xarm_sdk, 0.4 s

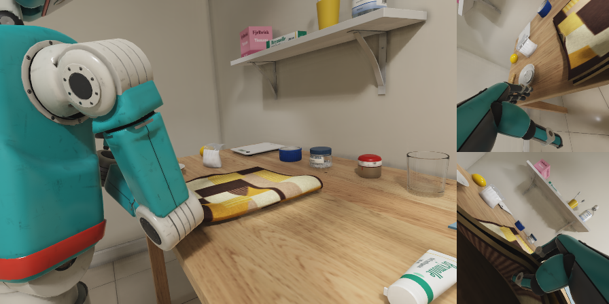R 322 -38 79, 54 -22 -81, 72 -39 58, 9, tips 11 7 82, 14 26 80, 3 27 82, -8 28 80, -17 30 72. L 364 152 129, 0 0 -100, -98 18 0, 63, tips 10 7 81, 14 -70 82, 3 -70 83, -8 -70 80, -19 -69 67. Camera -223 -391 265, 92 33 -20, 31 -95 -9
right.set_servo_cartesian([322.2, -38.2, 78.7, 144.3, -3.2, 63.9])
right.set_gripper_position(123)
right.move_thumb(10.6, 7.2, 82.1)
right.move_index(13.9, 25.7, 80.0)
right.move_middle(2.6, 26.8, 81.9)
right.move_ring(-8.4, 28.3, 80.3)
right.move_little(-17.5, 30.2, 72.2)
left.set_servo_cartesian([363.8, 152.3, 129.2, -179.8, 0.2, -100.3])
left.set_gripper_position(850)
left.move_thumb(10.3, 7.4, 81.4)
left.move_index(14.0, -70.1, 81.9)
left.move_middle(2.5, -70.2, 82.5)
left.move_ring(-8.3, -70.3, 80.4)
left.move_little(-18.6, -68.7, 67.4)

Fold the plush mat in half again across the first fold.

right.set_servo_cartesian([371.2, -87.4, 133.7, 156.1, -6.9, 62.9])
right.set_gripper_position(5)
right.move_thumb(11.4, 28.2, 77.6)
right.move_index(12.2, 21.1, 76.9)
right.move_middle(3.6, 24.3, 80.4)
right.move_ring(-8.2, 28.9, 80.3)
right.move_little(-17.9, 31.0, 72.2)
left.set_servo_cartesian([363.6, 152.4, 129.1, -179.8, 0.1, -100.3])
left.move_thumb(10.4, 7.4, 81.5)
left.move_index(14.1, -70.9, 82.0)
left.move_middle(2.6, -70.1, 82.1)
left.move_ring(-8.2, -70.5, 80.4)
left.move_little(-18.5, -68.4, 67.4)
